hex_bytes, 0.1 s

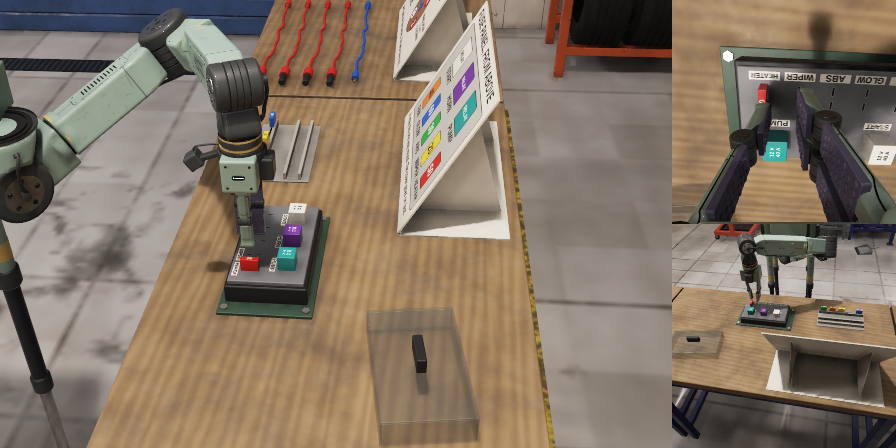R -149 770 1081, 0 100 0, 6 0 100, 22. Base. Camera 1757, -1 58 82, 100 2 0

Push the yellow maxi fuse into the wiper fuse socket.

7FB87480380480177DD0F800800800
